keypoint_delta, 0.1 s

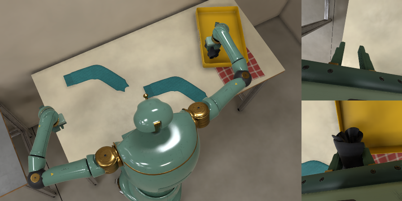R 426 1735 1029, -2 99 10, 98 0 20, 38. L -429 1715 513, 0 100 0, 89 0 46, 33. Base. Camera 2679, 3 93 37, 100 -3 0

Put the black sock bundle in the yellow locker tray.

R532520515505499504497499502 L500500500 B500500500
